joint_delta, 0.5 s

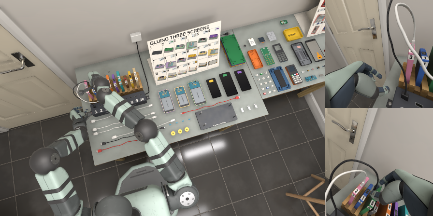R joints 115 -12 44 41 33 -27 -6, 684 77 221, -2 33 -94, 100 2 -1, 1, tips 14 29 104, 13 48 105, 6 38 53, -8 36 47. L joints 127 5 18 108 30 32 68, 605 173 106, 51 -39 -76, -62 -78 -1, 14, tips 13 -21 105, 13 -58 105, 5 -37 62, -8 -34 55. Torso joints 697. Base. Camera 200 -135 1253, 25 -9 -96, -28 -96 2

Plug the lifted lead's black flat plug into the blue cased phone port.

R370408358253421378543499t500507498i501492497m500500500r500500500 L507517479484414472391499t500500500i500500500m500500500r500500500 B500500500
